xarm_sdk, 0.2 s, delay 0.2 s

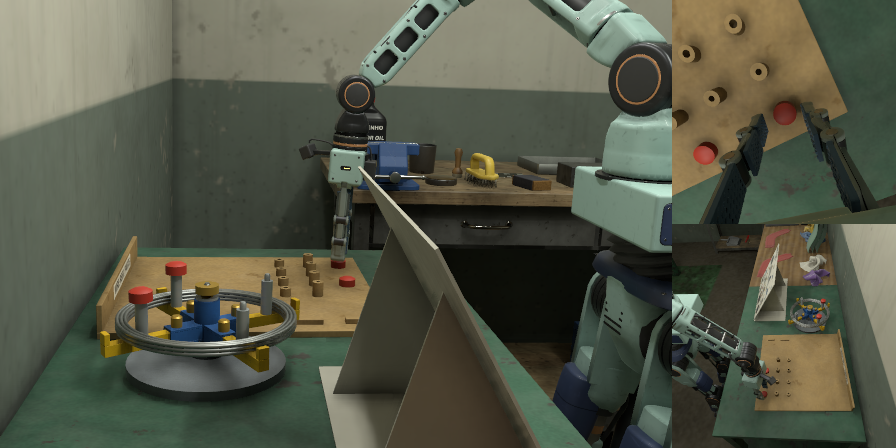R 461 -284 901, 6 -1 -100, -21 -98 0, 43. Base. Camera 640 1147 1249, -12 -97 -21, -99 11 4
arm.set_servo_cartesian([461.0, -283.7, 901.4, 180.0, -3.4, -12.3])
arm.set_gripper_position(266)
base.move(0.0, 0.0, 0.0)

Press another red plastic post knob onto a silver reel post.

arm.set_servo_cartesian([462.2, -285.3, 885.2, 180.0, -3.5, -12.3])
arm.set_gripper_position(228)
base.move(-0.1, -0.1, 0.0)
